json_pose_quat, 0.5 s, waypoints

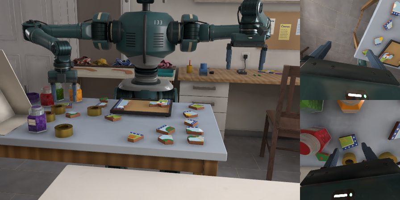R 333 -323 41, 0 0 -100, -16 99 0, 69. L 397 391 202, 0 0 -100, 0 -100 0, 110. Base. Camera 1405 65 343, -96 -3 -27, -3 100 2
{"right": {"position": [0.333, -0.323, 0.041], "rotation": [0.001, -0.080, 0.997, 0.001], "gripper": 0.069}, "left": {"position": [0.397, 0.391, 0.202], "rotation": [0.000, 1.000, 0.000, 0.000], "gripper": 0.110}, "base": [0.000, 0.000, 0.000]}

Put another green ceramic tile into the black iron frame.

{"right": {"position": [0.332, -0.323, 0.020]}}
